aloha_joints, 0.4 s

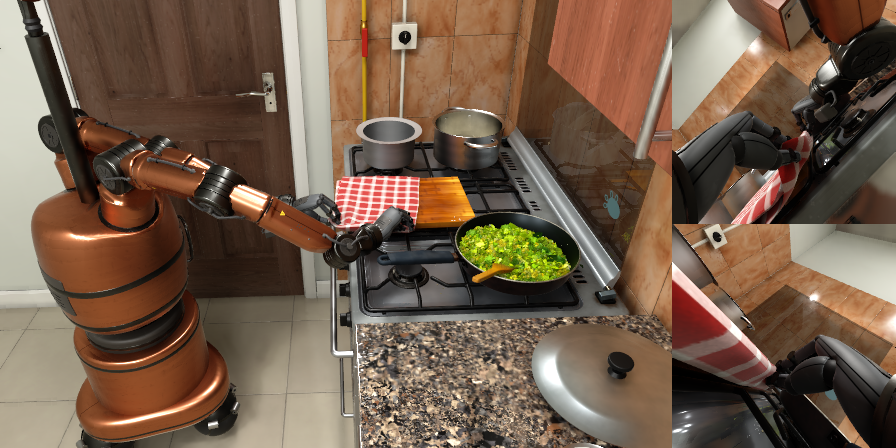R joints 80 62 31 52 -100 -52 46, 467 -717 944, 80 -9 -60, 59 -8 80, 0, tips 14 30 106, 18 43 106, 5 44 107, -10 39 102. L joints -71 108 -20 26 40 -26 -22, 364 -575 943, 46 -65 -61, -36 49 -80, 0, tips 14 -32 106, 19 -44 106, 4 -42 105, -11 -39 102. Torso joints 108. Camera -450 -1411 1707, 58 60 -55, 70 -71 -3
[-1.234, 1.893, -0.354, 0.448, 0.698, -0.458, -0.384, 0.00, 0.014, -0.032, 0.106, 0.019, -0.044, 0.106, 0.004, -0.042, 0.105, -0.011, -0.039, 0.102, 1.399, 1.076, 0.539, 0.909, -1.750, -0.907, 0.795, 0.00, 0.014, 0.030, 0.106, 0.018, 0.043, 0.106, 0.005, 0.044, 0.107, -0.010, 0.039, 0.102, 0.108]

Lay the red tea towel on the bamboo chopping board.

[-1.237, 1.884, -0.361, 0.471, 0.663, -0.462, -0.342, 0.17, 0.013, -0.021, 0.104, 0.017, -0.059, 0.106, 0.003, -0.058, 0.105, -0.012, -0.060, 0.103, 1.398, 1.075, 0.539, 0.907, -1.750, -0.906, 0.797, 0.19, 0.013, 0.020, 0.104, 0.018, 0.058, 0.106, 0.004, 0.060, 0.105, -0.011, 0.060, 0.104, 0.108]
